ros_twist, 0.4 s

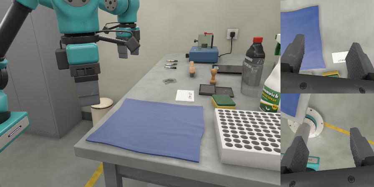R 628 -213 1095, 0 0 -100, 36 -93 0, 69. L 665 224 1095, 0 0 -100, 50 87 0, 69. Camera 767 -595 1243, -7 93 -37, 100 6 -3

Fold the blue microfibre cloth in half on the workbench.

right_twist: {linear: {x: -0.071, y: 0.127, z: -0.131}, angular: {x: -0.01, y: 0.01, z: 0.96}}
right_gripper: {position: 0.056}
left_twist: {linear: {x: -0.021, y: -0.031, z: -0.144}, angular: {x: 0.00, y: 0.00, z: -1.35}}
left_gripper: {position: 0.056}
